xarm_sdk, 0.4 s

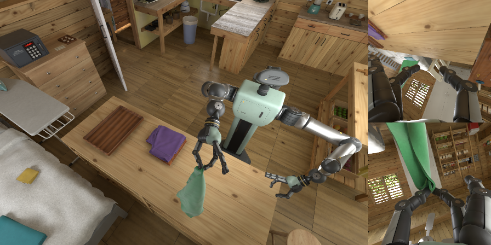R 824 -95 712, 92 24 -31, -18 96 20, 0, tips 0 -7 145, 23 78 145, 0 11 147, -23 88 141. L 552 306 261, 46 -54 -71, 43 83 -35, 40, tips 0 30 145, 23 -101 131, 0 -28 146, -23 -102 129. Base. Camera 1088 -38 1312, -53 -29 -80, -50 87 2
right.set_servo_cartesian([824.3, -95.1, 712.3, 147.1, 68.0, 159.8])
right.set_gripper_position(3)
right.move_thumb(0.0, -7.2, 145.5)
right.move_index(23.0, 77.7, 144.6)
right.move_middle(0.0, 11.0, 146.9)
right.move_ring(-23.0, 88.0, 140.7)
left.set_servo_cartesian([551.8, 305.9, 260.7, -153.6, 37.9, 169.7])
left.set_gripper_position(272)
left.move_thumb(0.0, 30.1, 145.1)
left.move_index(23.0, -100.6, 131.0)
left.move_middle(0.0, -28.0, 146.5)
left.move_ring(-23.0, -102.4, 129.3)
base.move(0.0, 0.0, 0.0)

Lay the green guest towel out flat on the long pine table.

right.set_servo_cartesian([818.5, -96.5, 712.6, 147.0, 68.0, 159.6])
right.set_gripper_position(0)
right.move_thumb(0.0, 15.8, 132.5)
right.move_index(23.0, 77.8, 144.5)
right.move_middle(0.0, -22.6, 127.0)
right.move_ring(-23.0, 88.2, 140.9)
left.set_servo_cartesian([552.1, 303.9, 259.5, -153.1, 38.9, 168.4])
left.set_gripper_position(291)
left.move_thumb(0.0, 32.1, 145.1)
left.move_index(23.0, -103.9, 127.7)
left.move_middle(0.0, -31.0, 146.5)
left.move_ring(-23.0, -102.8, 129.0)
base.move(-0.1, -0.2, 0.0)
